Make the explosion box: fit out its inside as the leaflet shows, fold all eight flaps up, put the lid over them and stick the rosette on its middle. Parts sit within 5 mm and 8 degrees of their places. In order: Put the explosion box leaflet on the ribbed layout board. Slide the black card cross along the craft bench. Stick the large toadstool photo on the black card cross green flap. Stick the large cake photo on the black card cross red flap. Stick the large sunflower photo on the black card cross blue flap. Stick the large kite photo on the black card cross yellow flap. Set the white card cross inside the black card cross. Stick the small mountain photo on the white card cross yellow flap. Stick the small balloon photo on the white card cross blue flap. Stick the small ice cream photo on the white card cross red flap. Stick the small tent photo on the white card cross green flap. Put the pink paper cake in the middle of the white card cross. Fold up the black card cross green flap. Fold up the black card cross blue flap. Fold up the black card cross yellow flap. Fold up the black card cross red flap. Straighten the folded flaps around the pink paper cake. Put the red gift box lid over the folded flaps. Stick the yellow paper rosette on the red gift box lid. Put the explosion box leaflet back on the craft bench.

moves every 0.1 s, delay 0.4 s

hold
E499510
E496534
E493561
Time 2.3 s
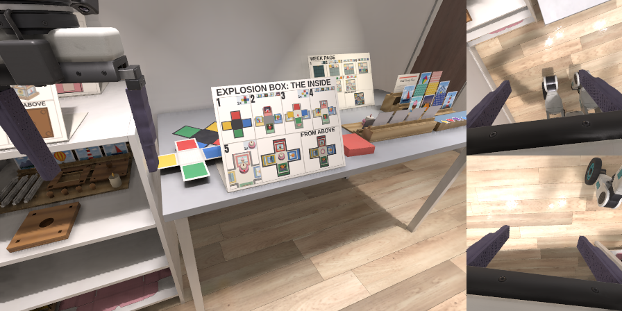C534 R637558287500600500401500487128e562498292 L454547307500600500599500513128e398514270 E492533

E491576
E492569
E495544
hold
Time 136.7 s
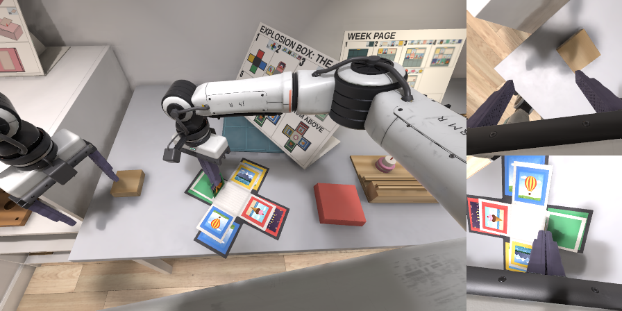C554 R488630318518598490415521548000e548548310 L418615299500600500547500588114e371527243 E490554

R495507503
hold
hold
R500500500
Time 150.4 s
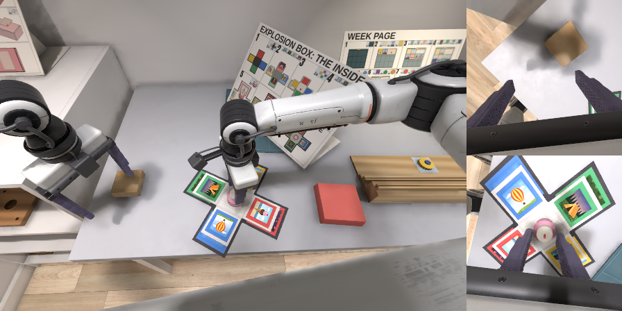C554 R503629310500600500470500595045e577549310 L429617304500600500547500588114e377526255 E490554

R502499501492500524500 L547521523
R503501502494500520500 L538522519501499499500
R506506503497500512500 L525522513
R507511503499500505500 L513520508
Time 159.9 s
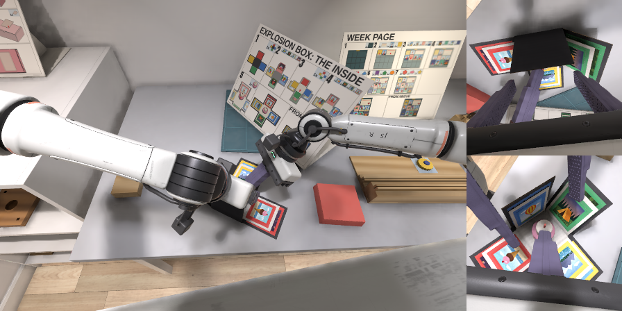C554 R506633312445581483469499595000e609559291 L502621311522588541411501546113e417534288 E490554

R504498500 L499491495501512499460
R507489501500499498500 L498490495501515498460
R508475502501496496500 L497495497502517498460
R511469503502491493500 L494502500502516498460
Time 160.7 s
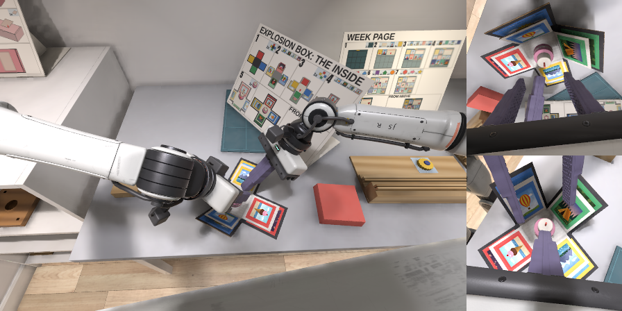C554 R509626313449584481465500594000e610557292 L501617308535586537427501568072e409531284 E490554

R508508530513476485540 L494507500502516498500e494490495
R507514530514476487540 L496509500502516498500e496495497
R505520529514477489540 L502515502502514498500e502507502
R503525527514479491540 L508520502501512499500e506515506
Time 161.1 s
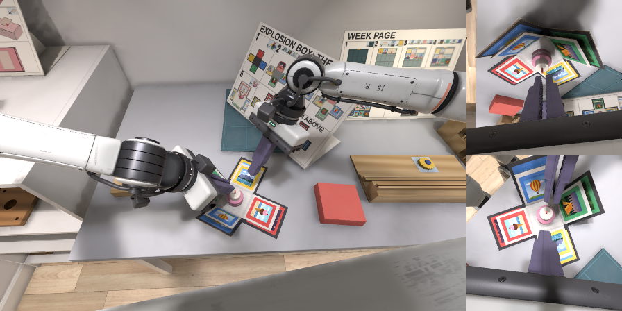C554 R514617320474595480438500578007e601547300 L497619309546584528445501584000e402527280 E490554

R502535524509487495536 L507520501500508499500e505519505
R501542520 L503516501e501516502
R500536512 L499513500e499514500
R500524503 L499511500e499510500
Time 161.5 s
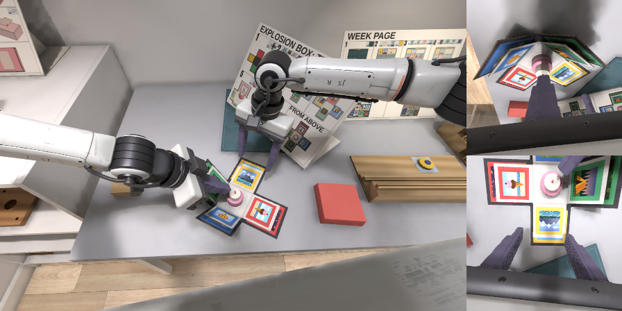C554 R517624333497600495415500552089e588545307 L497624309553582520465500594000e401525279 E490554

R500514499 L498509500
R500508499501500500480 L498507499
R499504500 L497508499500500501500
hold
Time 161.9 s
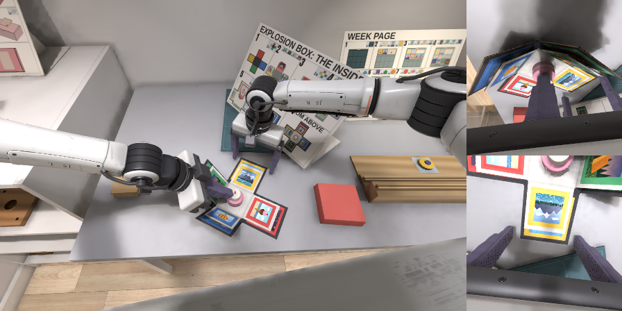C554 R517640340500600499411500545114e582551308 L498631309555582517470501595000e402533280 E490554

hold
hold
hold
hold
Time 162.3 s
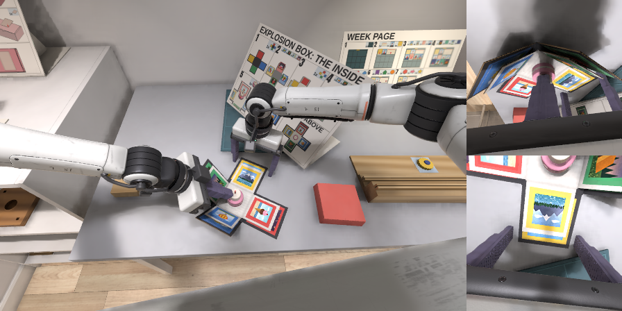C554 R517642340500600501411500545105e581553308 L498632310556581518470500595000e401535280 E490554

hold
R500498499
R499493498
R498486498
R497481496
R496476493
R494473489499500501500
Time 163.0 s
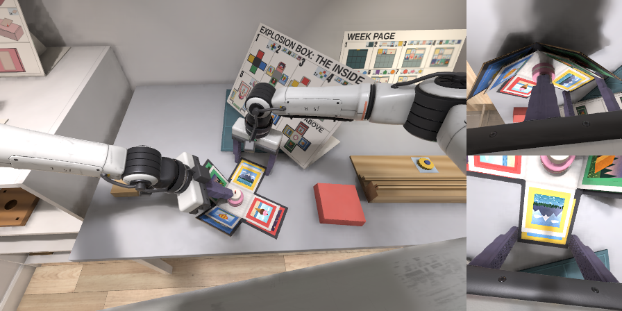C554 R517642340500600501411500545097e581553308 L498632310557581518470500595000e401535280 E490554

R491471483495500503500
R488471478490500505500
R486476473487499507500
R484481470485499508500
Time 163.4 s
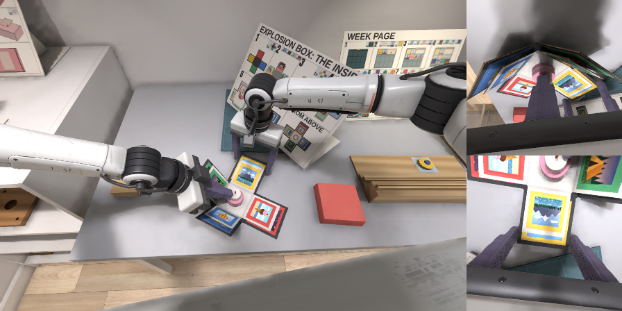C554 R516634338501600501411500545097e582549309 L498632310557581518470500595000e401535280 E490554

R483488468484500508500
R483495468485500508500
R485501472486499507500
R487506477488499506500
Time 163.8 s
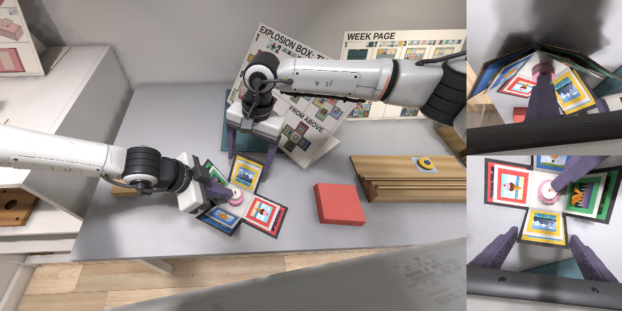C554 R511622328494599488411500545097e584546309 L498632310557581518470500595000e401535280 E490554

R491507484491500504500
R494507491495500503515
R497506497
hold
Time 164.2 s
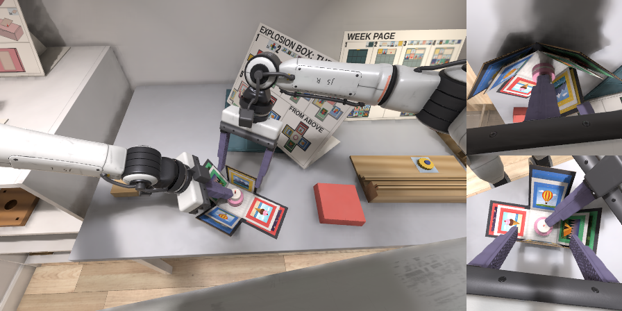C554 R504619315484593467411500545097e584550308 L498632310556581518470500595000e401535280 E490554

R500503502500500500500
hold
R501501501
R501500502
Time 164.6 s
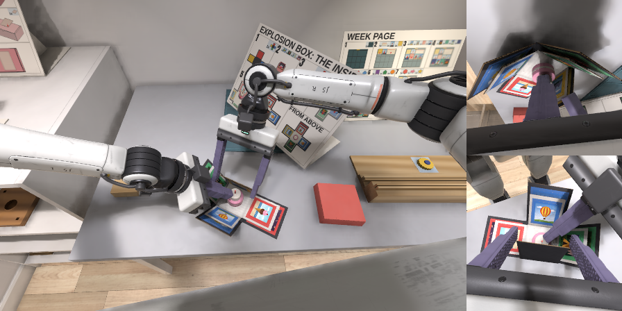C554 R501620309479589458411500545097e583553308 L498632310556581518470500595000e401535280 E490554

R502492504
R504482506500502500500
R510477504503512498505
R517477500506523496500
